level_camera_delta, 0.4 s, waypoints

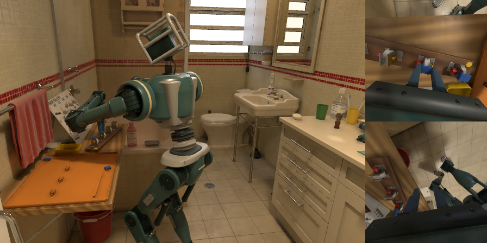R -299 451 1597, 1 97 -24, 100 0 3, 34. L -476 513 1429, 0 100 0, -12 0 -99, 26. Base. Camera 590, 0 30 95, 100 -2 0

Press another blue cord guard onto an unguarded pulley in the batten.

R500500500 L499499500500500500516 B500500500
